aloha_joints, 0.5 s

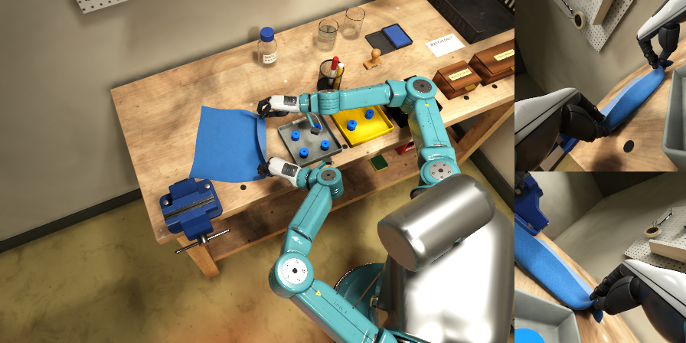R joints 93 75 -73 108 37 -24 48, 683 -335 921, 63 12 -77, 73 23 64, 0, tips 11 42 124, 22 47 125, 2 52 127. L joints 116 -12 -97 88 -152 96 -76, 598 -147 912, 55 -4 -83, -83 -4 -55, 0, tips 12 -42 124, 21 -48 125, 5 -51 125. Torso joints 120. Camera 406 324 1919, 19 -41 -89, -93 -37 -3
[2.028, -0.210, -1.685, 1.544, -2.649, 1.671, -1.326, 0.00, 0.012, -0.042, 0.124, 0.021, -0.048, 0.125, 0.005, -0.051, 0.125, 1.617, 1.305, -1.277, 1.890, 0.645, -0.422, 0.836, 0.00, 0.011, 0.042, 0.124, 0.022, 0.047, 0.125, 0.002, 0.052, 0.127, 0.120]

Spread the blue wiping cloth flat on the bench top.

[2.029, -0.210, -1.685, 1.545, -2.649, 1.672, -1.326, 0.40, 0.016, -0.017, 0.124, 0.021, -0.073, 0.126, 0.005, -0.072, 0.124, 1.618, 1.305, -1.277, 1.890, 0.646, -0.423, 0.836, 0.40, 0.016, 0.017, 0.124, 0.021, 0.073, 0.126, 0.004, 0.073, 0.125, 0.120]
